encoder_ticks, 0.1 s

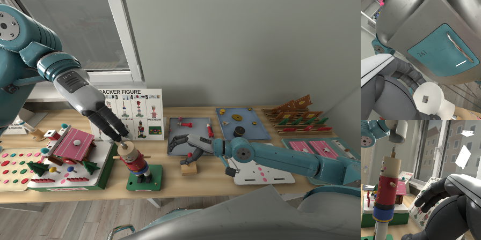R joints 7 59 -43 132 78 -10 -3, 310 -68 199, 2 76 -65, 73 44 53, 50, tips 15 14 124, 24 79 126, 7 79 125. L joints 75 28 -46 101 127 -103 -60, 325 86 393, -11 -21 -97, 79 58 -21, 51, tips 16 -13 125, 23 -80 125, 7 -79 125. Torso joints 419. Base. Head -16 48. Camera 111 -22 624, 64 -18 -74, -28 -96 0
2133,2720,1555,3547,2937,1932,2018,50,15,14,124,24,79,126,7,79,125,2899,2365,1524,3195,3494,873,1362,51,16,-13,125,23,-80,125,7,-79,125,419,0,0,2048,1866,2595

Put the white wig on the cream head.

2133,2720,1555,3547,2937,1931,2018,50,15,14,124,24,79,126,6,80,125,2961,2351,1406,3190,3454,852,1310,37,17,-30,122,22,-72,124,6,-71,123,419,0,0,2048,1867,2595
